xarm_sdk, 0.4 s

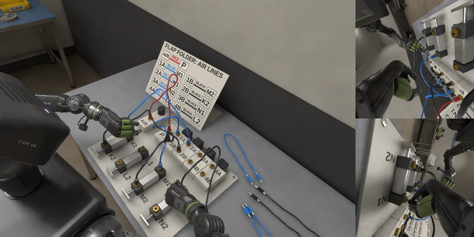R 355 -142 76, 76 36 -53, -45 89 -3, 2, tips 16 34 124, 16 57 125, 7 45 63, -10 43 55, -22 42 50. L 395 102 189, 81 -47 -34, 50 86 1, 11, tips 15 -28 124, 15 -66 125, 6 -43 74, -10 -40 66, -21 -39 60. Base. Camera 15 -342 826, 58 40 -71, 61 -79 6
right.set_servo_cartesian([355.1, -141.6, 75.7, -177.2, 57.8, -151.1])
right.set_gripper_position(19)
right.move_thumb(16.2, 33.8, 123.7)
right.move_index(16.2, 57.0, 124.7)
right.move_middle(6.9, 44.9, 62.6)
right.move_ring(-9.9, 43.4, 55.4)
right.move_little(-22.1, 41.7, 50.3)
left.set_servo_cartesian([395.0, 102.5, 188.9, 178.3, 69.8, 148.1])
left.set_gripper_position(100)
left.move_thumb(15.2, -28.2, 124.3)
left.move_index(15.2, -65.6, 125.1)
left.move_middle(6.5, -43.4, 73.8)
left.move_ring(-10.2, -39.9, 65.8)
left.move_little(-21.1, -39.1, 59.9)
base.move(0.0, 0.0, 0.0)

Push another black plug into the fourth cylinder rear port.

right.set_servo_cartesian([355.4, -141.4, 69.4, -179.6, 57.7, -153.2])
right.set_gripper_position(2)
right.move_thumb(17.8, 46.5, 119.5)
right.move_index(18.2, 44.6, 119.8)
right.move_middle(6.8, 45.0, 63.0)
right.move_ring(-10.0, 42.8, 55.9)
right.move_little(-21.8, 41.7, 50.3)
left.set_servo_cartesian([394.7, 102.8, 189.0, 178.3, 69.9, 148.1])
left.set_gripper_position(101)
left.move_thumb(15.2, -28.3, 124.3)
left.move_index(15.2, -65.4, 125.1)
left.move_middle(6.4, -43.7, 73.8)
left.move_ring(-10.3, -39.8, 65.9)
left.move_little(-21.2, -39.1, 60.0)
